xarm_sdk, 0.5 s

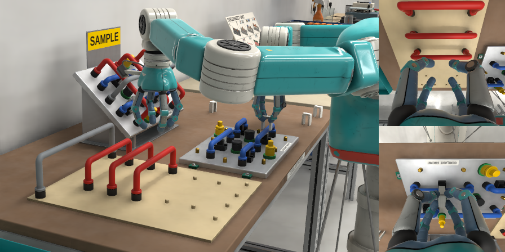R 326 -47 87, 0 0 -100, 70 71 0, 16, tips 0 -14 121, 15 0 122, 0 15 122, -16 0 122. L 469 347 146, 0 0 -100, 71 -70 0, 41, tips 0 27 123, 28 0 123, 0 -28 123, -28 0 123. Base. Camera -67 1396 477, 38 -88 -27, -91 -41 3
right.set_servo_cartesian([326.3, -46.9, 87.0, 179.8, 0.1, 135.3])
right.set_gripper_position(105)
right.move_thumb(0.0, -13.9, 121.1)
right.move_index(15.3, 0.0, 121.7)
right.move_middle(0.0, 15.0, 122.0)
right.move_ring(-15.6, 0.0, 121.7)
left.set_servo_cartesian([468.5, 347.5, 146.5, -179.9, -0.1, 45.2])
left.set_gripper_position(279)
left.move_thumb(0.0, 27.1, 123.1)
left.move_index(27.6, 0.0, 123.2)
left.move_middle(0.0, -27.6, 123.2)
left.move_ring(-27.8, 0.0, 122.9)
base.move(0.0, 0.0, 0.0)

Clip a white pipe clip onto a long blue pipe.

right.set_servo_cartesian([326.3, -46.5, 74.4, 179.8, 0.1, 135.3])
right.set_gripper_position(5)
right.move_thumb(0.0, 6.0, 107.4)
right.move_index(-15.7, 0.0, 97.8)
right.move_middle(0.0, -16.2, 98.8)
right.move_ring(15.4, 0.0, 97.8)
left.set_servo_cartesian([468.4, 347.5, 146.5, -179.9, -0.1, 45.2])
left.move_thumb(0.0, 27.2, 123.0)
left.move_index(27.7, 0.0, 123.1)
left.move_middle(0.0, -27.8, 123.1)
left.move_ring(-27.9, 0.0, 122.9)
